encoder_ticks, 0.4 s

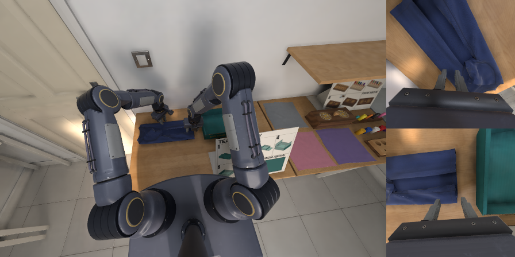R joints -24 57 -14 99 -10 24 24, 482 -63 79, 9 8 -99, 0 -100 -8, 50. L joints -1 65 9 72 -37 52 -100, 580 120 75, 0 0 -100, -75 66 0, 20. Torso joints 589. Base. Head -8 58. Camera 43 -9 808, 52 -7 -85, -14 -99 0
1778,2699,1884,3178,1937,2317,2320,50,2036,2792,2151,2863,1623,2636,905,20,589,0,0,2048,1958,2707

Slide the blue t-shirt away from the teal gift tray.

1778,2699,1884,3178,1937,2317,2319,50,2026,2787,2168,2840,1624,2671,867,20,589,0,0,2048,1957,2707
